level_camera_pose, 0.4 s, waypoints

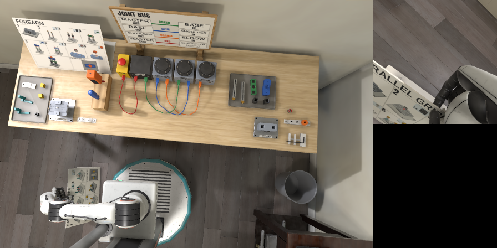R -852 1953 -272, 50 87 2, -87 50 -3, 0, tips 24 55 154, 27 74 157, 10 64 89, -14 60 80, -31 60 72. Base. Camera 2205, 0 99 14, 100 0 0
R287988182550587502413550497000t500500500i500500500m500500500r500500500l500500500 B500500500

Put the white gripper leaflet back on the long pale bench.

R286947183555583502417555498000t503522488i505478485l501500500
